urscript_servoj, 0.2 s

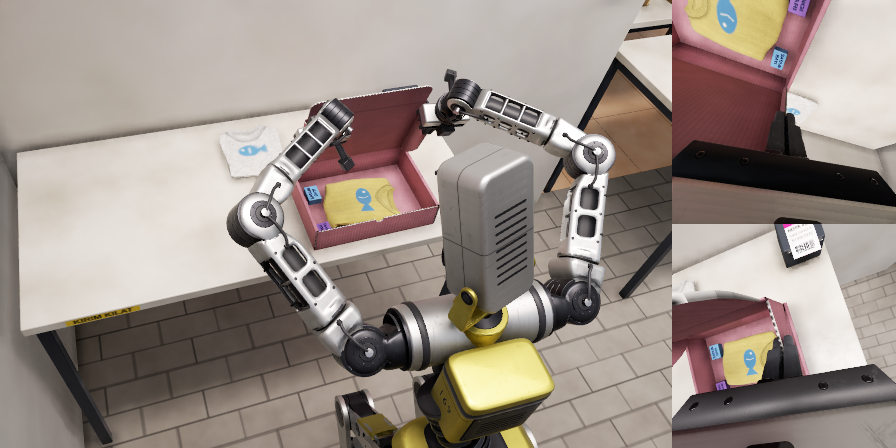R joints 126 26 -110 79 -80 74 54, 580 -127 236, 49 0 -87, -4 -100 -3, 2. L joints 127 33 -109 86 -84 78 59, 563 175 236, 48 4 -87, -15 99 -3, 2. Torso joints 279. Base. Camera -400 495 1196, 59 -25 -77, -28 -95 9
servoj([2.2017, 0.4455, -1.9207, 1.3833, -1.4003, 1.2970, 0.9477]) # right
rq_move(250) # right
servoj([2.2154, 0.5817, -1.8992, 1.4990, -1.4608, 1.3628, 1.0327]) # left
rq_move(250) # left
set_torso([0.279])
set_base([0.000, 0.000, 0.0000])

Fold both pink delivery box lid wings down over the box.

servoj([2.2226, 0.4362, -1.9099, 1.3534, -1.3830, 1.3192, 0.9280]) # right
rq_move(255) # right
servoj([2.2363, 0.5713, -1.8886, 1.4658, -1.4426, 1.3844, 1.0103]) # left
rq_move(255) # left
set_torso([0.261])
